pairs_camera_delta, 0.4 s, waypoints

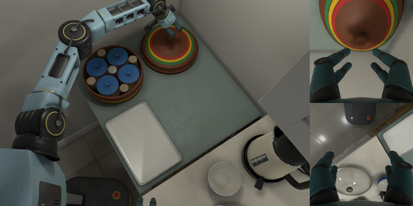R -27 343 723, 0 38 92, 6 -92 38, 112, tips 19 -66 131, 19 66 131, -19 66 131, -19 -66 131. L 73 -321 1092, 36 14 92, -53 -78 32, 46, tips 18 31 131, 19 -31 131, -19 -31 131, -19 30 131. Base. Camera 1898, 0 -38 -93

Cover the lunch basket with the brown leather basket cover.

R: position x=+0 y=+0 z=+0 rotation rx=+0.1 ry=+0.0 rz=+0.0 | L: position x=-1 y=+0 z=+0 rotation rx=-0.1 ry=-5.0 rz=-12.0 grip=+1 thumb thumb_x=+0 thumb_y=+0 thumb_z=+0 index index_x=+0 index_y=+0 index_z=+0 middle middle_x=+0 middle_y=+0 middle_z=+0 ring ring_x=+0 ring_y=-1 ring_z=+0 | base forward=+0 left=+0 turn_left=+0.0
